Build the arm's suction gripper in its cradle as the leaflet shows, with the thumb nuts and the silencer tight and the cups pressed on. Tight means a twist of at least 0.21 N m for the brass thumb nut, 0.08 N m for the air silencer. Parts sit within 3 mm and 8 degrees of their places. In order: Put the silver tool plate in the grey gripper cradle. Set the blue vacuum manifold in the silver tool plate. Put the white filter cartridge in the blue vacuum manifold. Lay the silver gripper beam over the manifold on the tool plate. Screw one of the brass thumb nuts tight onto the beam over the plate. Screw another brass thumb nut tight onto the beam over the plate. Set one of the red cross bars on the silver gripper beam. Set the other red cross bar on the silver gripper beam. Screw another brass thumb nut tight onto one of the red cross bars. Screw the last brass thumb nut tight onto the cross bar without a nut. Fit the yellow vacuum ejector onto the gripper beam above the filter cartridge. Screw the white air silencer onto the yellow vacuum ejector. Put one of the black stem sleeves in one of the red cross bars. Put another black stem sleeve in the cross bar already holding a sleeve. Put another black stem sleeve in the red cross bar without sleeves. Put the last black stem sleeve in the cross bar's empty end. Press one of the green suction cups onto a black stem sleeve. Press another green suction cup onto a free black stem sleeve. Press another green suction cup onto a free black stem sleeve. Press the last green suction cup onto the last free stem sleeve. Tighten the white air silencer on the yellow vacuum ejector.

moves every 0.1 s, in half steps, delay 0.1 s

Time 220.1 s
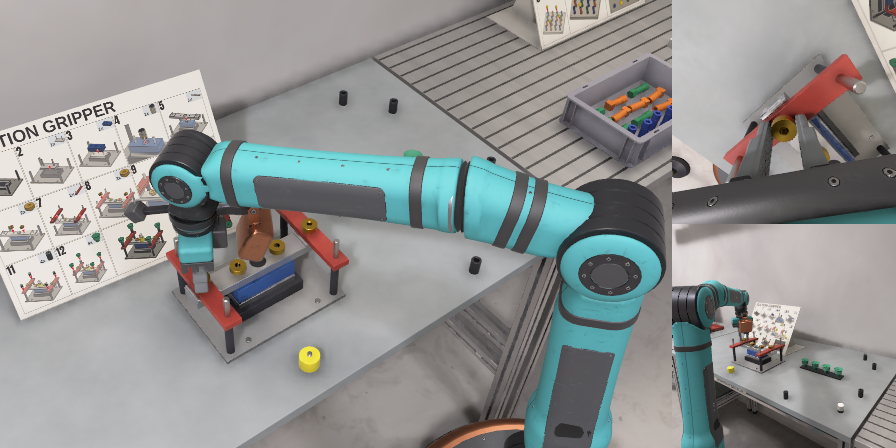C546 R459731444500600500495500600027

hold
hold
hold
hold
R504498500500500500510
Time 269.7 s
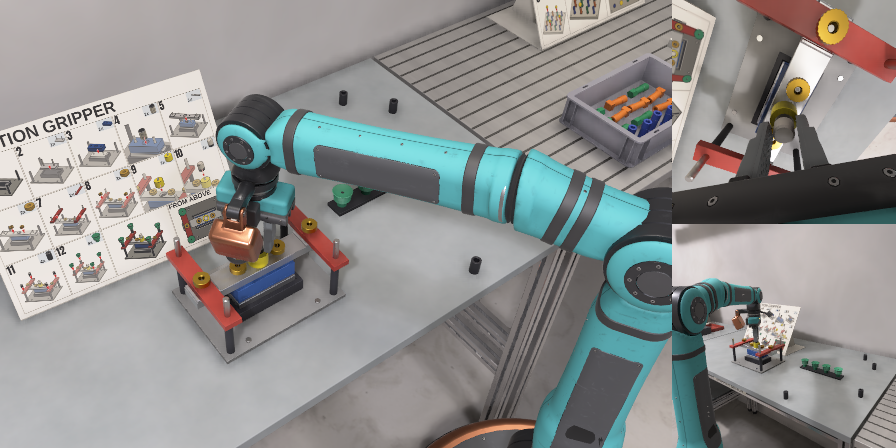C546 R480727459499600500600501492028

hold
hold
hold
hold
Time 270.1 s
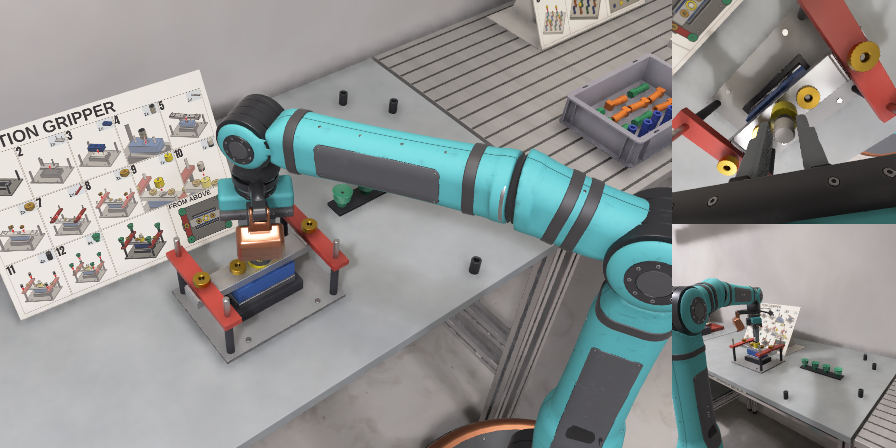C546 R480727459499600500599501513028

R502498498500500500486
hold
hold
hold
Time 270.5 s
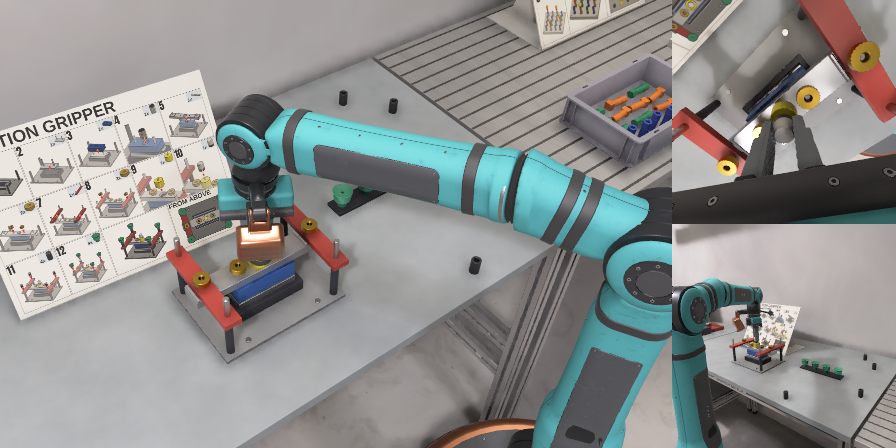C546 R480727459499600500599501513021

R502498498500508500500
R502498498500544500492
R502498500500586500500
R502498500500616500500
R502498500500630500500
